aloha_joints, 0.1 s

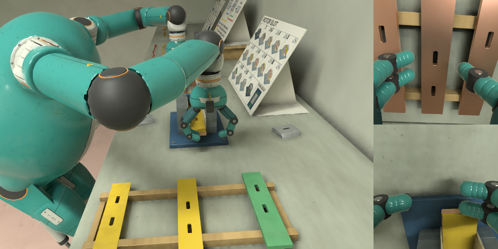R joints 81 81 -48 118 -88 94 64, 445 -273 36, 0 0 -100, -99 11 0, 48, tips 0 -33 129, 12 32 130, -12 32 130. L joints 95 75 -58 121 -84 94 -117, 431 208 63, 0 0 -100, -99 11 0, 49, tips 0 34 145, 12 -32 147, -12 -32 147. Torso joints 402. Base. Camera 305 -941 401, 11 90 -43, 99 -15 -5
[1.658, 1.312, -1.008, 2.118, -1.459, 1.645, -2.045, 0.39, 0.000, 0.034, 0.145, 0.012, -0.032, 0.147, -0.012, -0.032, 0.147, 1.407, 1.406, -0.834, 2.063, -1.536, 1.648, 1.110, 0.38, 0.000, -0.033, 0.129, 0.012, 0.032, 0.130, -0.012, 0.032, 0.130, 0.402, 0.000, 0.000, 0.000]

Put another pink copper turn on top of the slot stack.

[1.657, 1.312, -1.008, 2.118, -1.460, 1.644, -2.045, 0.39, 0.000, 0.034, 0.145, 0.012, -0.032, 0.147, -0.012, -0.032, 0.147, 1.405, 1.410, -0.832, 2.064, -1.535, 1.646, 1.107, 0.38, 0.000, -0.033, 0.129, 0.012, 0.032, 0.130, -0.012, 0.032, 0.130, 0.402, 0.000, 0.000, 0.000]
